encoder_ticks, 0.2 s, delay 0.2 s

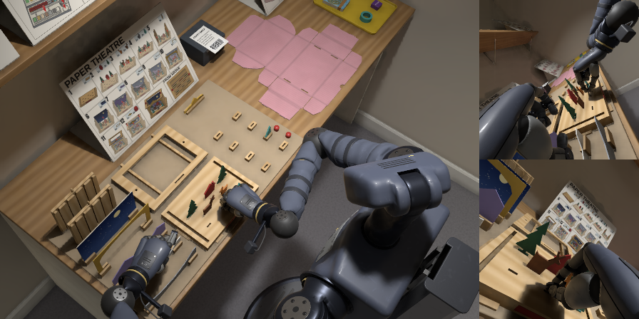R joints 51 16 -92 126 -15 -113 86, 430 1 881, 46 -6 -89, 89 -3 46, 0, tips 15 39 124, 16 54 126, 6 45 65, -10 41 58, -22 41 52. L joints 54 77 -68 107 150 -49 -84, 446 217 948, 10 -52 -85, -17 83 -53, 18, tips 17 -24 107, 17 -70 108, 7 -43 74, -10 -40 66, -21 -39 59. Torso joints 662. Base. Camera 83 539 2194, 27 -45 -85, -80 -60 7
2628,2232,1004,3483,1878,758,3023,0,15,39,124,16,54,126,6,45,65,-10,41,58,-22,41,52,2663,2924,1279,3268,3750,1495,1092,18,17,-24,107,17,-70,108,7,-43,74,-10,-40,66,-21,-39,59,662,0,0,2048

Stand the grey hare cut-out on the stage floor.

2619,2229,1020,3484,1902,757,3019,0,17,47,122,17,46,123,6,45,65,-10,42,58,-21,40,53,2663,2924,1279,3269,3750,1496,1092,18,17,-23,107,17,-70,108,7,-43,74,-10,-40,66,-21,-39,59,662,0,0,2048
